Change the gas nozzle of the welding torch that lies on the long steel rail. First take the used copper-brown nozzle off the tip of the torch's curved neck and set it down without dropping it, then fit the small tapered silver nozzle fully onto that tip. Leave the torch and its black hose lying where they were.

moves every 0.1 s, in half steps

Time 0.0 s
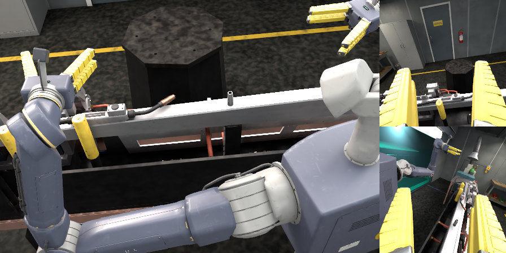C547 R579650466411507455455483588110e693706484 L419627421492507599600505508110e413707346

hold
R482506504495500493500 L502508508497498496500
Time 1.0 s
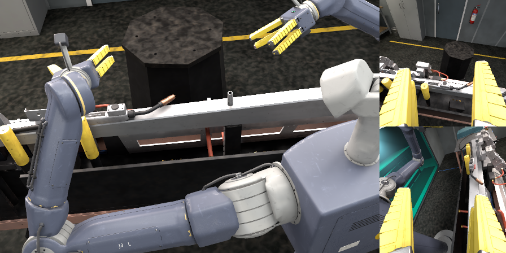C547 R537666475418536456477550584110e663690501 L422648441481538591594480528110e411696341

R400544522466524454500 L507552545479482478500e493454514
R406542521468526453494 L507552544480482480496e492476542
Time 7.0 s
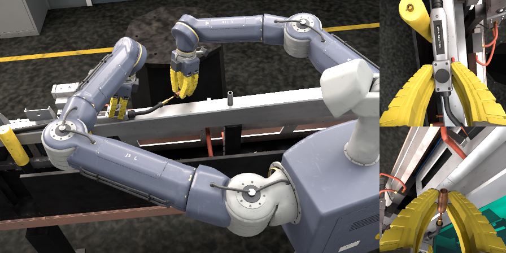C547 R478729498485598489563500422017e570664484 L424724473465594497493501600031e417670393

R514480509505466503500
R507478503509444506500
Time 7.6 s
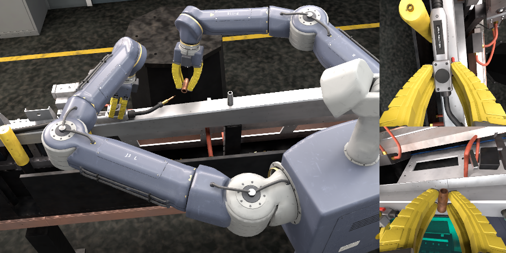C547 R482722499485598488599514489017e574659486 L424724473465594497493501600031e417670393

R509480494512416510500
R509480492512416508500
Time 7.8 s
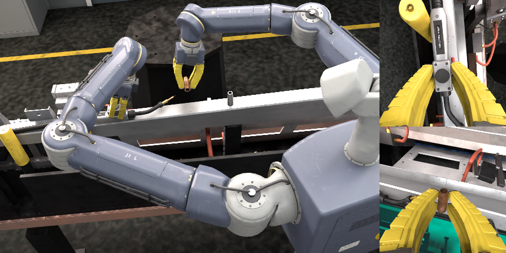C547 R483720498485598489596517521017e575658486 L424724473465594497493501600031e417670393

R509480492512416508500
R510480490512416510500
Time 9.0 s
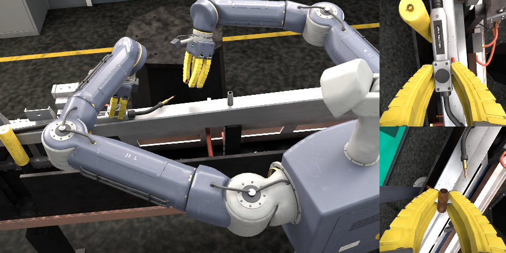C547 R489711488476587456449527581017e586662493 L424724473465594497493501600031e416670393

R508498480479432549500
R508500480478440551500
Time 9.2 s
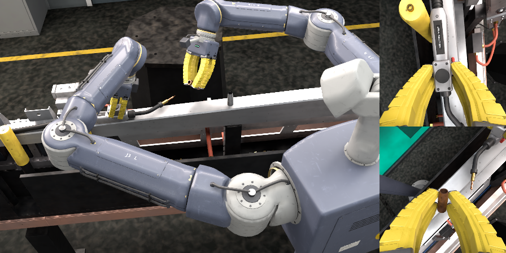C547 R490711486473580447431522569017e588668495 L424724473465594497493501600031e416670393

R506502480474448552500
R507506482469458551500
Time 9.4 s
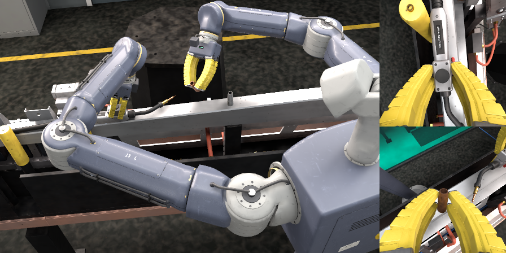C547 R490711484470566431413510548017e589675496 L424724473465594497493501600031e417670393

R505510485462470546500
R503512485454482536500
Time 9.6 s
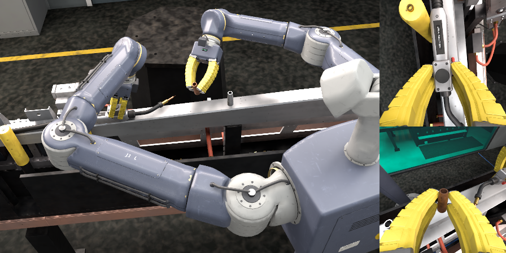C547 R491712482468550420408503539017e590684496 L424724473465594497493501600031e417670393

R504516487450490524500
R502516491456494515500
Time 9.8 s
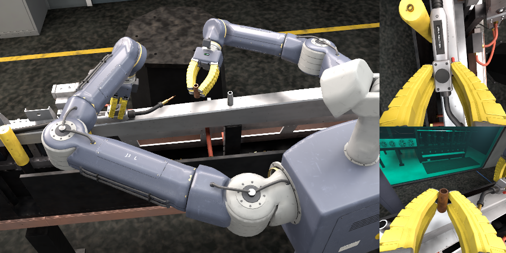C547 R491714481467532411407502536017e588693495 L424724473465594497493501600031e417670393

R501514496469496508500
R500508498485498505500
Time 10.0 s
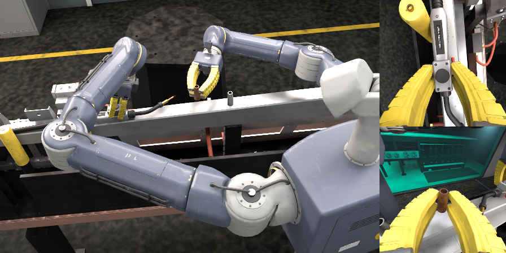C547 R492715481467523408406503534017e587698494 L424724473465594497493501600031e417670393

hold
hold
hold
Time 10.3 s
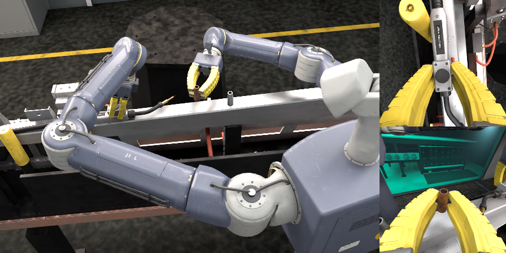C547 R492715481467522408406503534017e586699493 L424724473465594497493501600031e417670393

Re500488502
Re501476504
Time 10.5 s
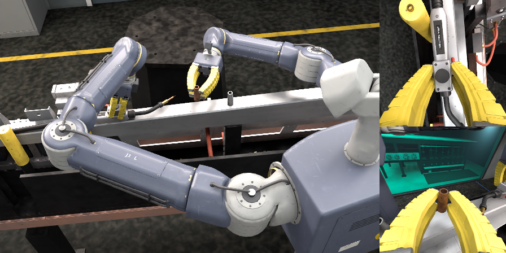C547 R492715481467522408406503534017e586699493 L424724473465594497493501600031e417670393

Re499468504
Re499466504
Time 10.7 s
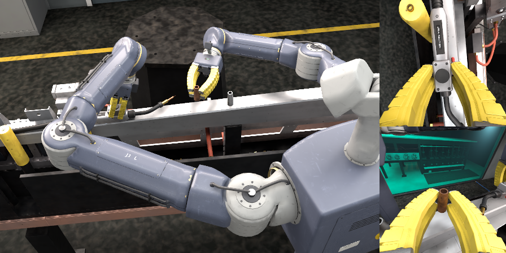C547 R492715481467522408406503534017e586695494 L424724473465594497493501600031e417670393

Re498468502
Re496468501
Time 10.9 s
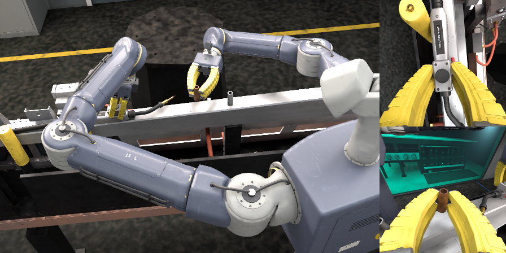C547 R492715481467522408406503534017e586692494 L424724473465594497493501600031e417670393

hold
Re498486500
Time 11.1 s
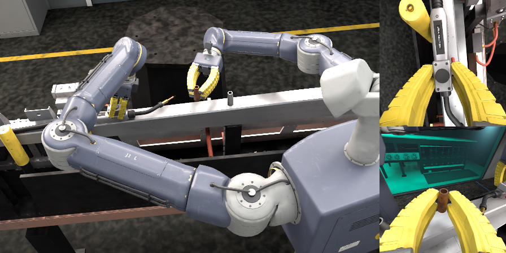C547 R491715481467522408406503534017e586689494 L424724473465594497493501600031e417670393

hold
hold
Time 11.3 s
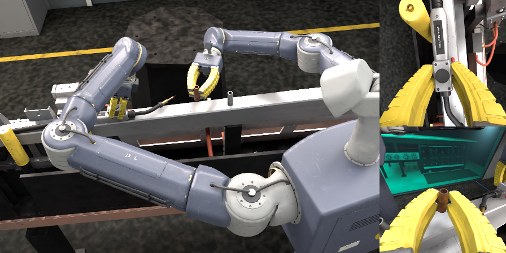C547 R492715481467522408406503534017e586688494 L424724473465594497493501600031e417670393

hold
R500522502502500498500
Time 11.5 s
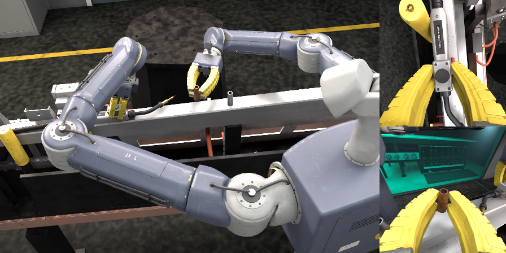C547 R492715481467522408406503534017e586688494 L424724473465594497493501600031e417670393

R500542502505500495500
R500546500
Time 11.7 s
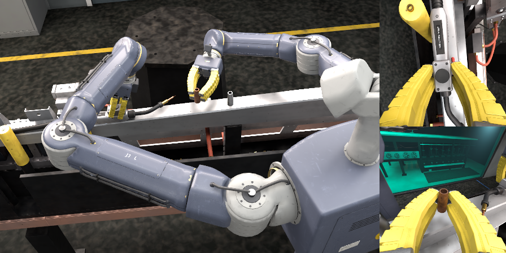C547 R492718481467523408406503534017e585690494 L424724473465594497493501600031e417670393

R500536500
R502526502
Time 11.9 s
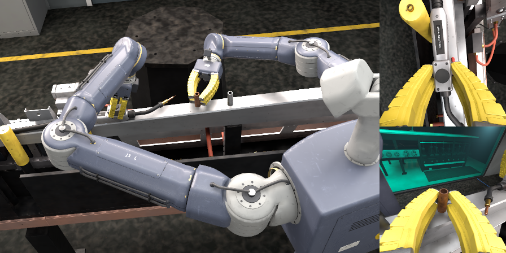C547 R492723481468524409406504534017e584692493 L424724473465594497493501600031e417670393

R500518500500500500528
hold
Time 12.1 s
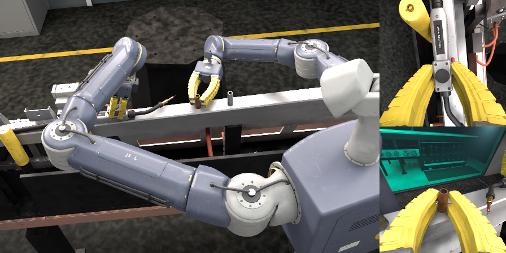C547 R492725481468524409406504534017e584694493 L424724473465594497493501600031e416670393

hold
R500502500
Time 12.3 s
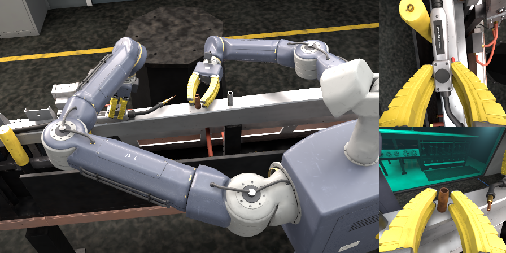C547 R492726481468524409406504534032e584694493 L424724473465594497493501600031e417670393

hold
R500500500
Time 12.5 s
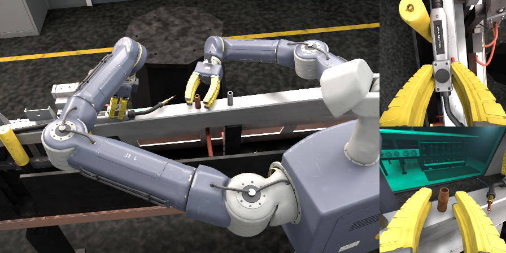C547 R492726481468524409406504534044e584694493 L424724473465594497493501600031e416670393

hold
hold
R505498515
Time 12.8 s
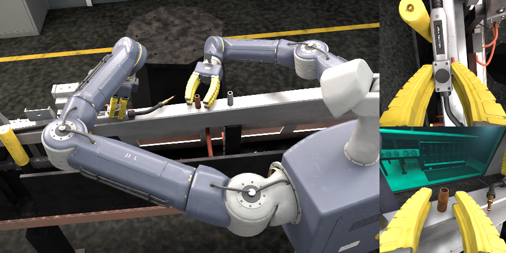C547 R492726481468524409406504534045e584694493 L424724473465594497493501600031e417670393

R513496534
R524494548500498500500
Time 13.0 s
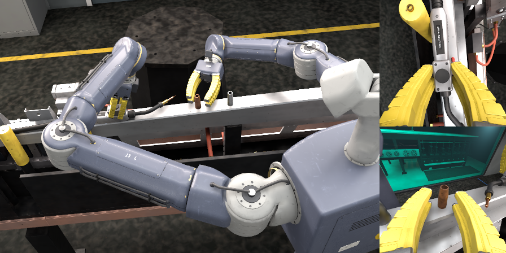C547 R493725485468524409406504534045e583694493 L424724473465594497493501600031e417670393

R533494551498496500500
R547494544
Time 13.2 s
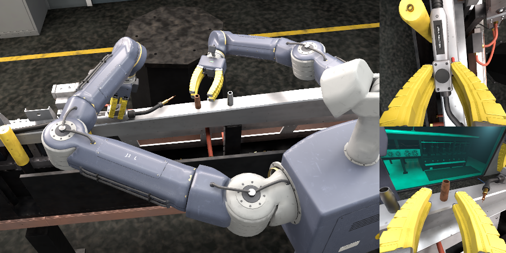C547 R497725490469524408406504533045e581694491 L424724473465594497493501600031e417670393

R559494531498498502500
R569494517498496502500
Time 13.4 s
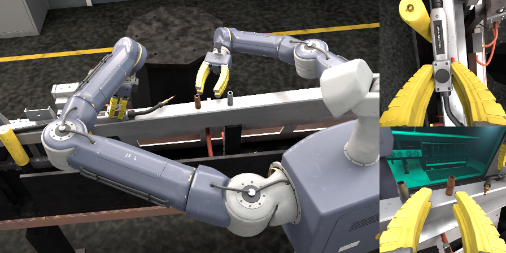C547 R503724494469523408406504533045e586693494 L424724473465594497493501600031e416670393

R568496505e578484535
R569498496498496500500e584482532
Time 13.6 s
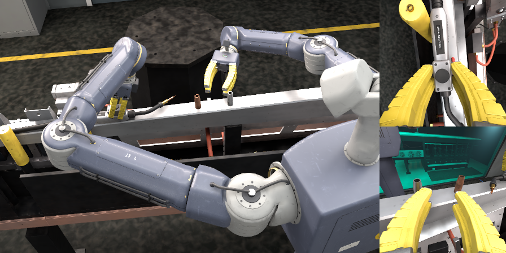C547 R510724494470523407405503531045e594692498 L424724473465594497493501600031e416670393

R568498493
R555498489
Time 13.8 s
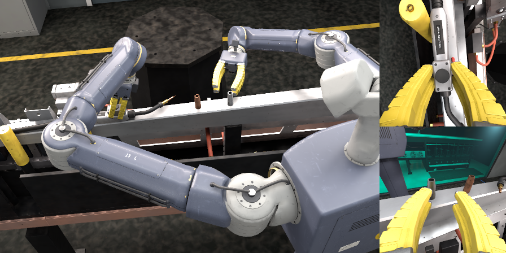C547 R517724493471522407405503531045e603690501 L424724473465594497493501600031e416670393

R536498489500496500500
R516500491
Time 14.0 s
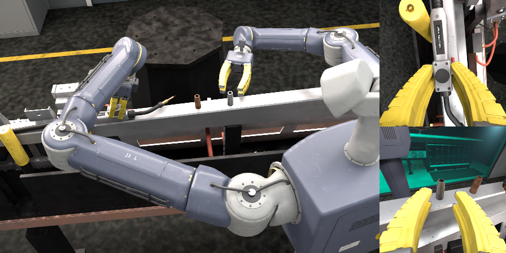C547 R521723493471522407405503530045e609690502 L424724473465594497493501600031e416670393

R505500495
hold
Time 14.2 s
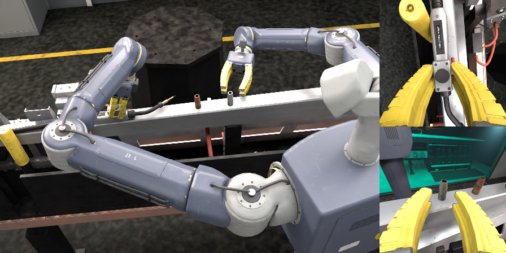C547 R522723492472522407404503529045e610690502 L424724473465594497493501600031e416670393

hold
R493504483
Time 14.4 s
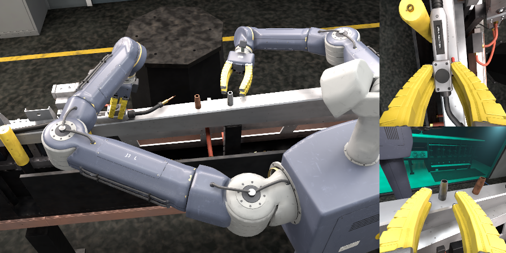C547 R522723492472522406404503529045e610690502 L424724473465594497493501600031e416670393

R489506467
R488506462
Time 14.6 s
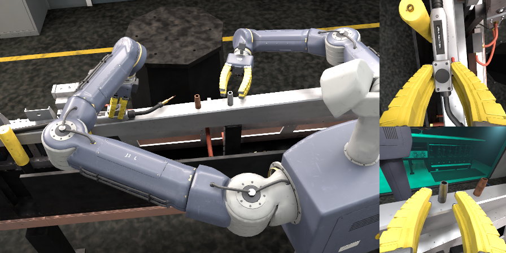C547 R521724488473522406404503529045e610690502 L424724473465594497493501600031e417670393

R489502467
R491502475
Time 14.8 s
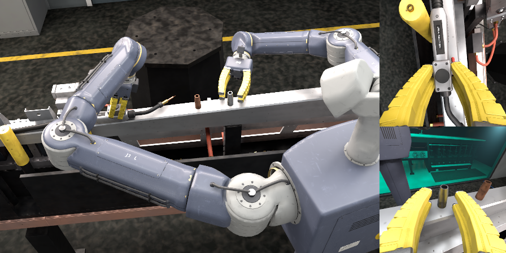C547 R520724485473522406404503529045e611691503 L424724473465594497493501600031e416670393

R495500483
hold
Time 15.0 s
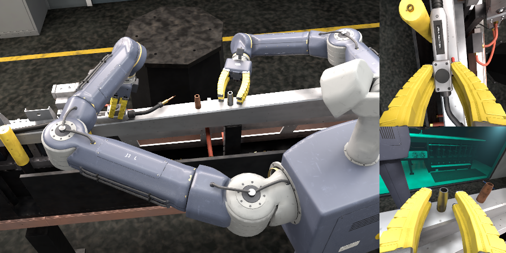C547 R519724483473522406404503529045e612691503 L424724473465594497493501600031e416670393

R500500498
hold
R500500500500500500460
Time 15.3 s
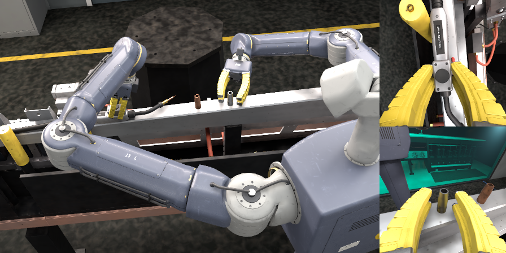C547 R519724482472522406404503529045e612691503 L424724473465594497493501600031e416670393

R500500500500500500460
R500500500500500500460
hold
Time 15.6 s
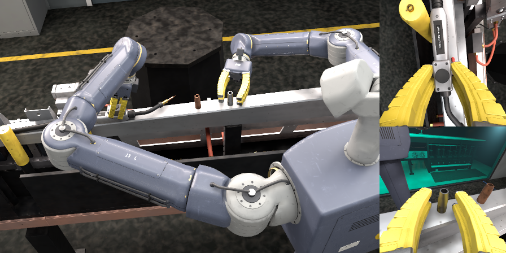C547 R519724482472522406404503529043e612691503 L424724473465594497493501600031e416670393

R498500500500500500460
R498500500500500500468
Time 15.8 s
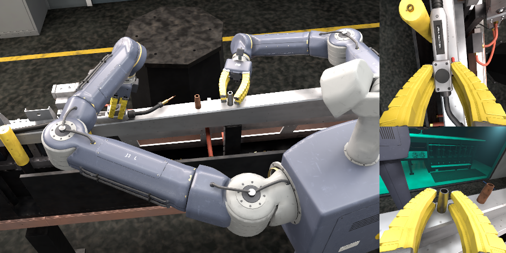C547 R519724482472522406404503529020e612691503 L424724473465594497493501600031e416670393

R500500498
hold
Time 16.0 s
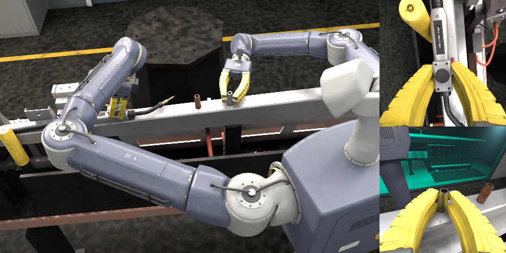C547 R519724482472522406404503529017e612691503 L424724473465594497493501600031e416670393

hold
hold
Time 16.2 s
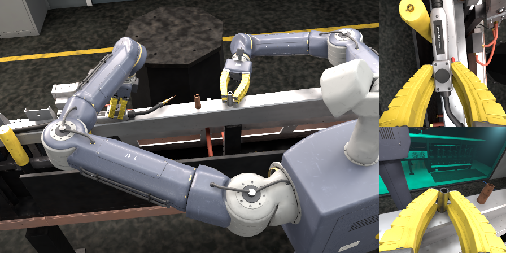C547 R519724482472522406404503529017e612691503 L424724473465594497493501600031e416670393

hold
hold
hold
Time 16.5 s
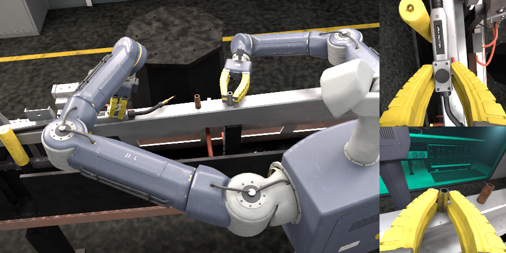C547 R519724482472522406404503529016e612691503 L424724473465594497493501600031e416670393

R498478500
R496454501504502499500e505462503
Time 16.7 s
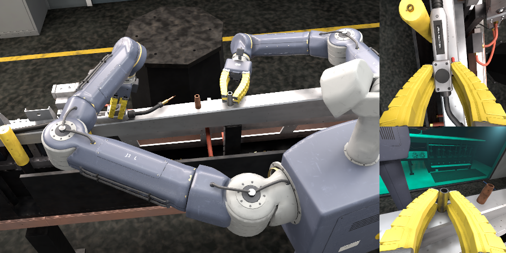C547 R519723482472522406404503529016e612690503 L424724473465594497493501600031e416670393

R495434503529504492500
R491430506554506483500
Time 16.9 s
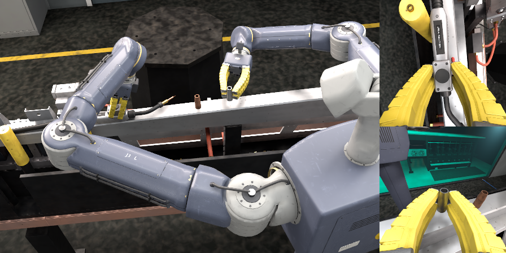C547 R519716483472530409405503530016e613682503 L424724473465594497493501600031e416670393

R484438511563516469500
R476456515558528456500
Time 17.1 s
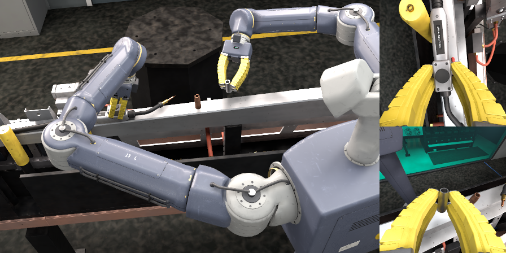C547 R517709484472553420407505536016e614666503 L424724473465594497493501600031e416670393

R473474520546542446500e470362463
R469486520535554442500
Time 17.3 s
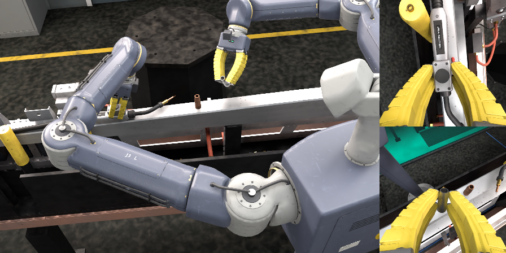C547 R514706485474571435415515551016e611651499 L424724473465594497493501600031e416670393

R467496521528562445500
R467502521525568450500
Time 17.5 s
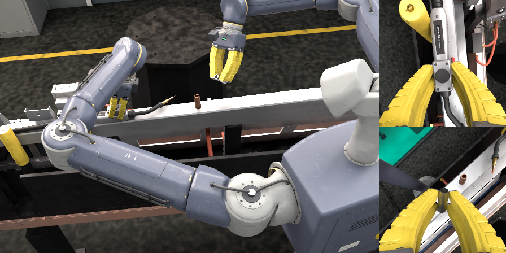C547 R511706488477582448433525570016e606641494 L424724473465594497493501600031e417670393

R466506523522574455500
R464510524521576461500e438436445
